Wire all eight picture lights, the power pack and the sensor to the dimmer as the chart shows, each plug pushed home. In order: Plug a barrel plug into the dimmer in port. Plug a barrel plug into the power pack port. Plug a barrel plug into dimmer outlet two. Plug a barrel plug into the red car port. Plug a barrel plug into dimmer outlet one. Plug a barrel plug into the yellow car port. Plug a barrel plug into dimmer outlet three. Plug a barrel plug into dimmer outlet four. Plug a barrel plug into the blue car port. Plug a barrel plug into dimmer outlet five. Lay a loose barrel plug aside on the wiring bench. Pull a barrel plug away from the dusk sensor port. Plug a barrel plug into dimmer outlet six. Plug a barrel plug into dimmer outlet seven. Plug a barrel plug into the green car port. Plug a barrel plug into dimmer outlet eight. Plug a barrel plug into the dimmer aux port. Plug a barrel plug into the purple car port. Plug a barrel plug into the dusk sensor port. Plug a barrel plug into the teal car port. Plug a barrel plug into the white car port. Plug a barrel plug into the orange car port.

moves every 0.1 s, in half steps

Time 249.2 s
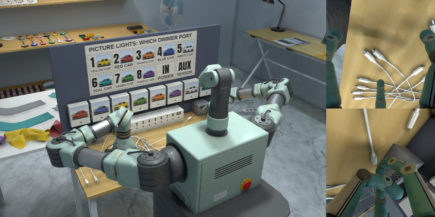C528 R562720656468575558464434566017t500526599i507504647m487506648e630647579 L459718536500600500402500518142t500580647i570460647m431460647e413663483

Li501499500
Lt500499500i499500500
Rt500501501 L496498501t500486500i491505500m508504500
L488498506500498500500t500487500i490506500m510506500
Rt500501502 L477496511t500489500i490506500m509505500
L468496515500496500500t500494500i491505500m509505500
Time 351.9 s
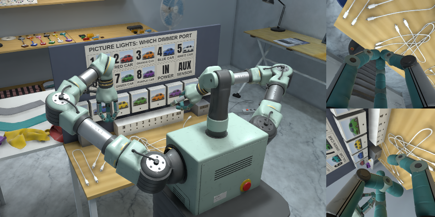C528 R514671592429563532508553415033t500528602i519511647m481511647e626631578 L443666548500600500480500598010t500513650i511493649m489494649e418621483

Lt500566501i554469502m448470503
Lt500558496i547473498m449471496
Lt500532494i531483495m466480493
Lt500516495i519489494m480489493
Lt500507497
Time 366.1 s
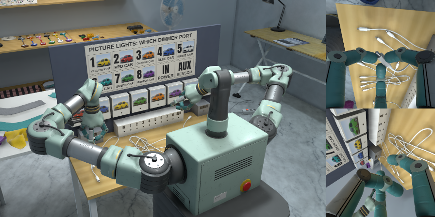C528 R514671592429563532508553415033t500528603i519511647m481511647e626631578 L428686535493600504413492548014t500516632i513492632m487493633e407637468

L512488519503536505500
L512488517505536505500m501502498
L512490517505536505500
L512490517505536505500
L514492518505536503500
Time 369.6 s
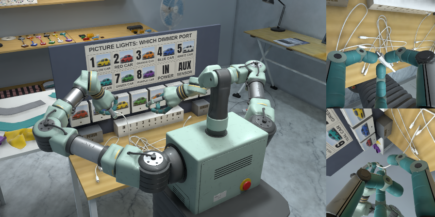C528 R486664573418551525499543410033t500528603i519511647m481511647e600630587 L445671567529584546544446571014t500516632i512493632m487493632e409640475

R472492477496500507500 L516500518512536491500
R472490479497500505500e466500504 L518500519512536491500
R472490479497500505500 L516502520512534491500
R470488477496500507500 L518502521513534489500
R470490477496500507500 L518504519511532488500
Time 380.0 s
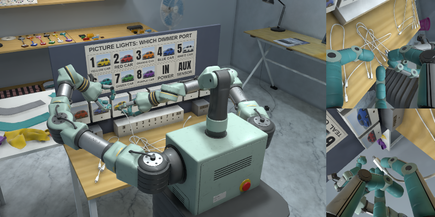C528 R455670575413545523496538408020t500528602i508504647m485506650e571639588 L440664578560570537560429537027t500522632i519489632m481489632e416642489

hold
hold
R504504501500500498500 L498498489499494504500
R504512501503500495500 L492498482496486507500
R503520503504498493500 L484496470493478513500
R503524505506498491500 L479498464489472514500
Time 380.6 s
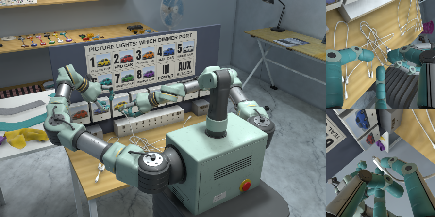C528 R456672576415547523497539408020t500528602i508504647m485506650e571639588 L438664576555573540560432543027t500522632i519489632m481489632e414641485

R504526507507498489500e492494498 L476498460488468516500
R506528508507498487500 L476500460486466515500
R504528507507498489500 L478500462487466513500
R504530507507498489500 L480502463485468511500
R504528509507500489500 L481502465485468511500
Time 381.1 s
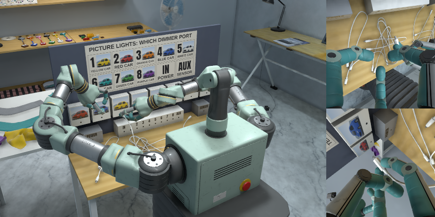C528 R456679577418553524502544410020t500528602i508504647m485506650e570639588 L432665567536583543552444564027t500522632i519489632m481489632e409638475

R504528509509500488500 L481502465485468511500
R504526509509500488500 L481502465485466511500
R504526509507498487500e486494497 L484504463486466509500
R506526512507498489500 L487504466486466507500
R506528512507498489500 L489506467486466507500
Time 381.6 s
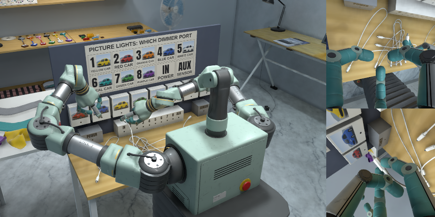C528 R457686580423558527507549413020t500528602i508504647m485505651e567637587 L427666560518589541536455582027t500522632i519489632m481489632e408634469

R504530511507500487500 L493506470485464505500
R504528511507500487500 L494506472485464505500
R504526511509500488500e479494493 L498506473487464503500
R504528511509500488500 L500506473487464503500
R504528511507500487500 L502508474487464501500
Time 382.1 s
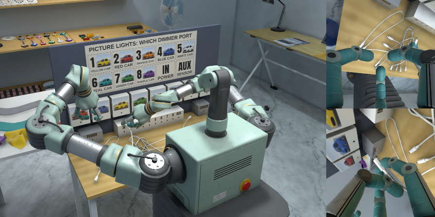C528 R457693583429564530512553416020t500528602i508504647m485505651e564637586 L425669553505594534513466593027t500522632i519489632m481489632e408632466

R504526511507500487500 L502510476487464501500
R503526513507500487500 L503512478489464502500
R504526511509500488500 L503514478489464502500
R504524511507500487500 L503516476490464500500
R504522511507500487500 L504518474488464497500
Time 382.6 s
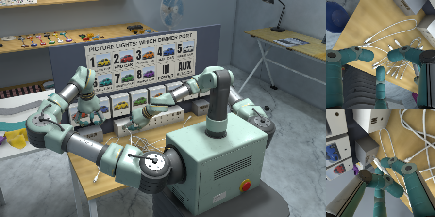C528 R457700586436569534518557420020t500528602i508504647m485505651e559637585 L425672548496597526486474595027t500522632i519489632m481489632e408630466

R504520511507500487500e476492490 L503520476488464497500
R504520511509500486500 L505522477488464497500
R504520511508500485500 L505524477490464498500
R503520513508500485500 L505526477491464496500
R503520513507500487500 L506528475491462496500
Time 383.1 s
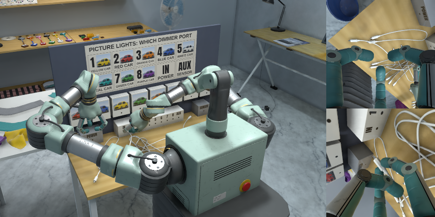C528 R458705589444573538524559423020t500528602i508504647m485505651e554635582 L425678542493598516458482589027t500522632i519489632m481489632e408632466

R503520513507500487500 L506528475493462496500
R503520513507500487500 L506528475493464496500
R503522515507500487500 L505530477493464494500
R503522515507500487500 L508532475493464494500
R500522516507500489500 L508534475493462494500
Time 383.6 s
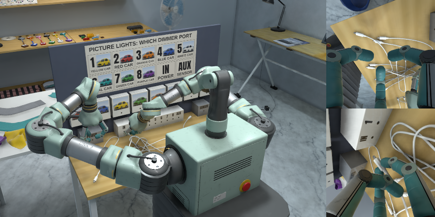C528 R458711593451576542531560426020t500528602i508504647m485505651e549635581 L426685536493599508434489574027t500522632i519489632m481489632e407636466

R500524518504500491500 L510536476495462495500
R498524518504500493500 L510538476495462495500
R497522522 L510540476495464495500
R495518521 L510540476495464495500
R494514519 L510540476497464495500
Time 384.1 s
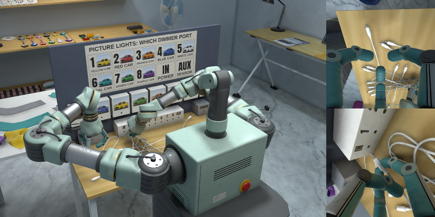C528 R457717598455578544534561428020t500528602i508504647m485505651e546639580 L427695531496600503415495552027t500522632i519489632m481489632e405642464

R494510515 L510540476497462495500
R496504509 L510542474499462496500
L510542474499462496500
L512544474499462498500
L512542474499462498500
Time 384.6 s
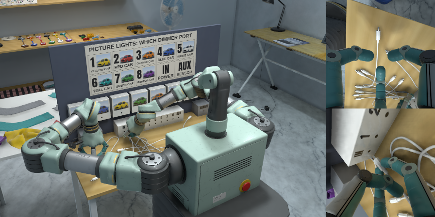C528 R455718600455578544534561428020t500528602i508504647m485505651e545641580 L429705525499600501403499524027t500522632i519489632m481489632e404650460

L513538478499468498500
L510530482500474498500
L509516490
L504506493500492500500
L502500499500498500500
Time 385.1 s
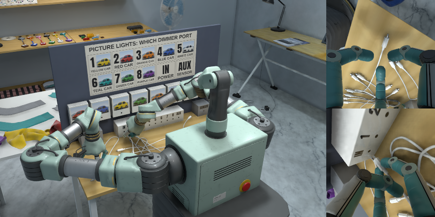C528 R455718600455578544534561428020t500528602i508504647m485505651e545641580 L431711522500600500400500507027t500522632i519489632m481489632e404655457

L502498499
hold
hold
R501498504503502503500
R498500508507502504500
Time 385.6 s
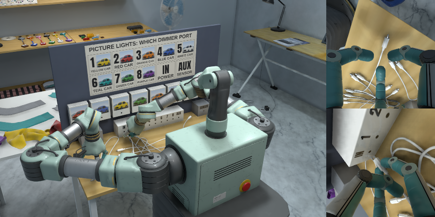C528 R455718600455577545533562428020t500528602i508504647m485505651e545641580 L431712522500600500400500506027t500522632i519489632m481489632e404655457

R497502512509504506500e489508495
R498502510511502507500
R498500508
hold
hold
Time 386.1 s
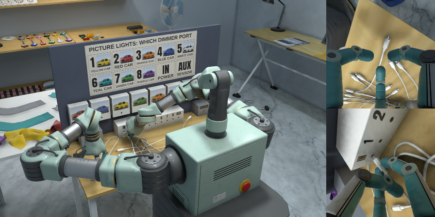C528 R454719602453573550530566431020t500528602i508504647m485505651e544642579 L431712522500600500400500506027t500522632i519489632m481489632e404655457

hold
hold
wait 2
R504496501
R503496503
R503496507
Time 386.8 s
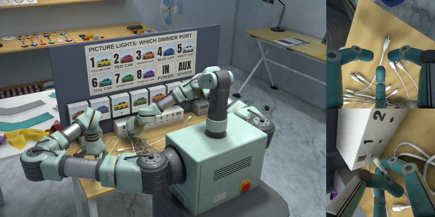C528 R454719603453573550530566431020t500528602i508504647m485505651e544642579 L431712522500600500400500506027t500522632i519489632m481489632e404655457

R500496508
R498496508
R498496508
R498496508
R498496508
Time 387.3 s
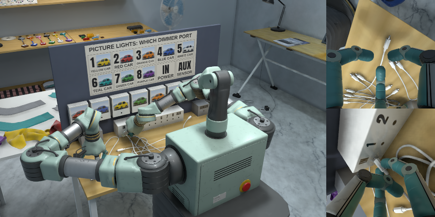C528 R453719604453573550530566431020t500528602i507505646m484507651e544643579 L431712522500600500400500506027t500522632i519489632m481489632e404655457

R498496508
hold
hold
hold
R501498506
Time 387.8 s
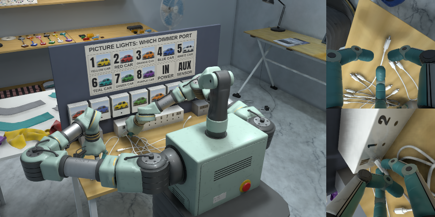C528 R453719604453573549530566431021t500528602i506506646m484508651e544643579 L431712522500600500400500506027t500522632i519489632m481489632e404656457

R498498508
R498498510
R497496512i501497501
Ri502495501
Rt500500501i502493501
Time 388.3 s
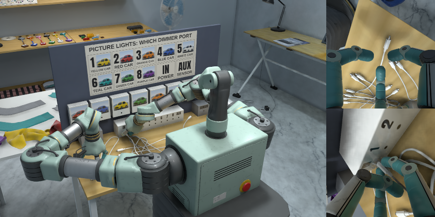C528 R452719606453573550530566431021t500528602i510503648m486507650e543644579 L431712522500600500400500506027t500522632i519489632m481489632e404656457

Ri498494499
Rt500500498i494496498
Ri490500496
hold
hold
R504496499i496504498
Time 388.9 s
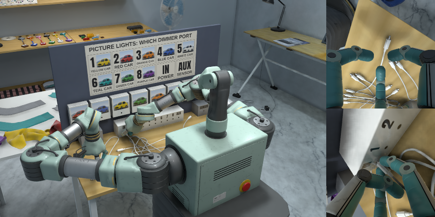C528 R452719606453573550530566431020t500528600i509501648m486507650e543644579 L431712522500600500400500506027t500522632i519489632m481489632e404655457

R505496497t500500501i496507498
R505496495t500500502i496508499
R508498494i494507498
Rt500499498i491505497
Rt500499499i489502496
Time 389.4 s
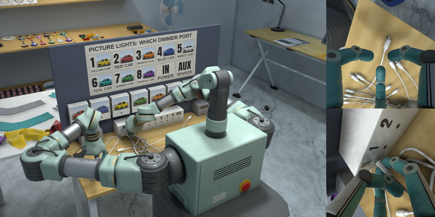C528 R453719606453573550530566431021t500528601i509507647m485506650e544643579 L431712522500600500400500506027t500522632i519489632m481489632e404655457

hold
hold
hold
Rt500500499i505503500m498507500
Rm499509500
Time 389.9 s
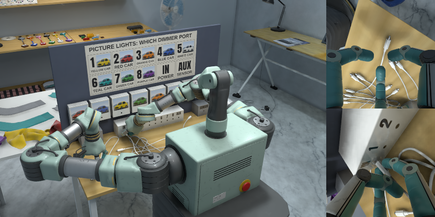C528 R453719606453573550530566432021t500527600i509507647m484506651e544643579 L431712522500600500400500506027t500522632i519489632m481489632e404655457

Rt500501500m500511500
R502496499t500501501i505503499m499509499
Rt500501502i505503500m495502499
Rt500500502i505502500m493498499
Ri503500501m496496499
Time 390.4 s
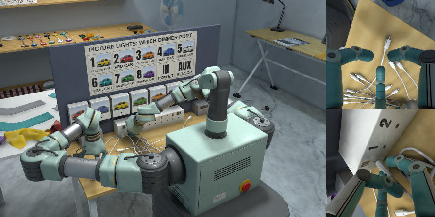C528 R453719605453573550530566431033t500528601i516511647m481515650e544643579 L431712522500600500400500506027t500522632i519489632m481489632e404655457

Rt500500501m500496498
Ri501499500m502497498
Rm503498498
hold
Rm501499499
hold
R503496497500502500500
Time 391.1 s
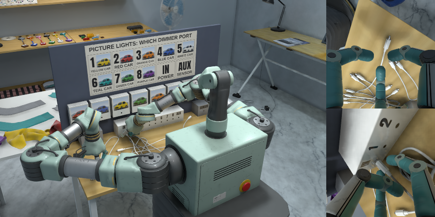C528 R453719605453573550530566431031t500529602i518510647m482511647e544643579 L431712522500600500400500506027t500522632i519489632m481489632e404655457

R507496489500504500500
R511494480500508500500
R512496474500510500500
R512496474500510500500
R510496482
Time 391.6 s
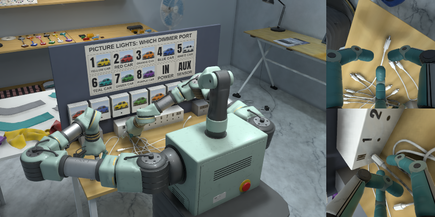C528 R455719601456573553526566430031t500528602i518510647m482510647e542642578 L431712522500600500400500506027t500522632i519489632m481489632e404655457

R506496491500504500500
hold
hold
hold
Ri495497501m505497501
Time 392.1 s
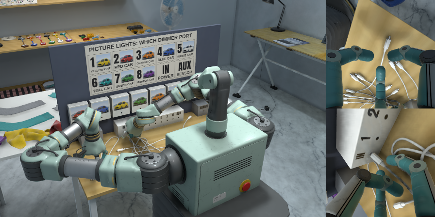C528 R455719601457573553525566429031t500528603i518510647m482510647e542642578 L431712522500600500400500506027t500522632i519489632m481489632e404655457

hold
hold
Ri495497500m505497500
Ri494497499m506497499
Ri494497499m506497499
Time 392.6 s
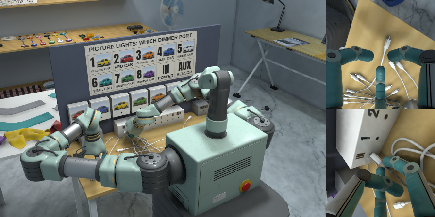C528 R455719601457573553525566429019t500529602i510506648m489506647e542642578 L431712522500600500400500506027t500522632i519489632m481489632e404655457

Rm505497499
Ri497498499
Ri495497498m505497498
Ri493497497m507496497
Rt500500499i492497496m508496496
Rt500499498i491497495m509496495
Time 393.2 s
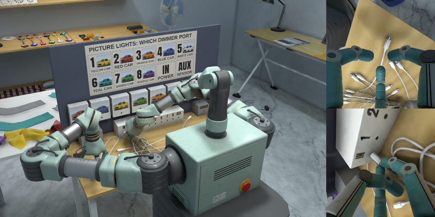C528 R455719600457573553525566429015t500528602i508504647m492504647e542642578 L431712522500600500400500506027t500522632i519489632m481489632e404655457

Ri491497495m510497495
Ri490498495m510498495
R501498502
R501498506
R498498508t500500499i501501501m500501501
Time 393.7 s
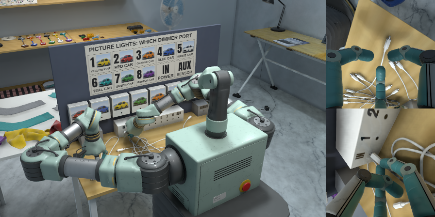C528 R455719601457573553525566429012t500527601i506504646m493504646e542642578 L431712522500600500400500506027t500522632i519489632m481489632e404655457

R498498510m499502500
R497498512i501501501
R498500510t500501501m499499499
R498500508i500498499m500496499
Rt500500499i499495498m502492499
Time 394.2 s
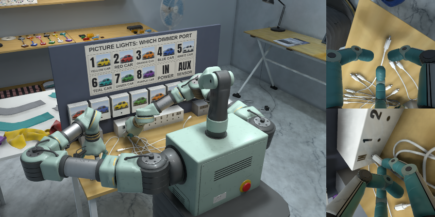C528 R454719602457573553525566429017t500528601i508506647m492507647e542642578 L431711522500600500400500506027t500522632i519489632m481489632e404656457

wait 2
R500498508t500499499i498498499m502498499
Ri496497499m502498499
Ri495496498m503497497
Rt500500501i494495498m504495497
Rt500501502i494493497m505493496
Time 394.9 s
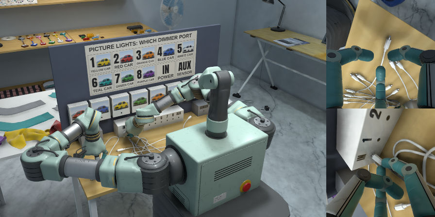C528 R454719602457573553525566429016t500527598i508506647m492506647e542642578 L431712522500600500400500506027t500522632i519489632m481489632e404656457

Ri494492497m506492496
R498496508
R498492508
R498490508
R496488507
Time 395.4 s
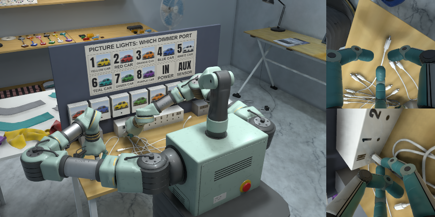C528 R454719601457574552525566429015t500528600i508505648m491504647e542642578 L431712522500600500400500506027t500522632i519489632m481489632e404656457

R496488507
hold
R498490508
hold
hold
